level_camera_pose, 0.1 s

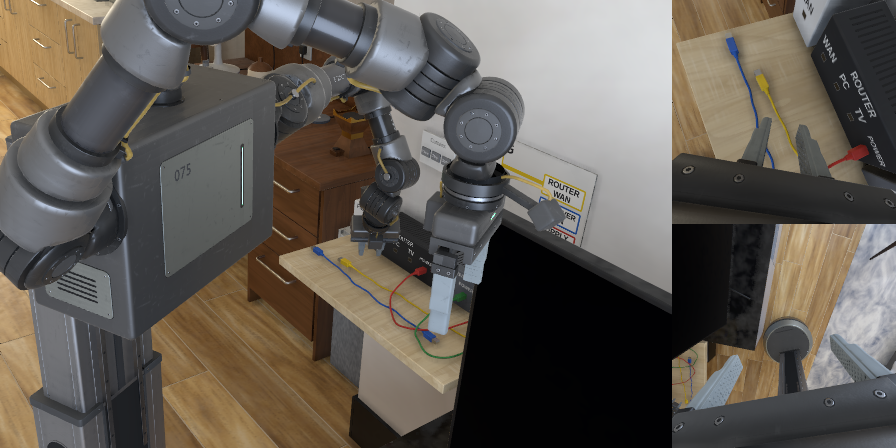R 163 449 716, 0 100 0, -45 0 -89, 110. L 135 889 1604, -3 87 50, 100 0 5, 32. Base. Camera 1781, 3 46 89, 100 -6 0
R541612429500600500455500411110 L534722651497587550600500505032 B500500500

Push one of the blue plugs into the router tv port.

L528723656490587549598500519032
